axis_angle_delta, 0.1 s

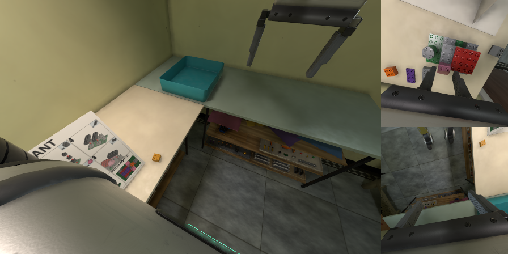R 444 -24 1219, 0 0 -100, 0 100 0, 110. L -22 664 883, 0 -1 -100, -100 -2 0, 40. Base. Head 25 50. Camera 110 33 1342, 58 27 -77, 42 -91 0

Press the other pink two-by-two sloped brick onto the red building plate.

right position: 0.0 0.0 0.0
left position: 0.0 -0.1 1.9
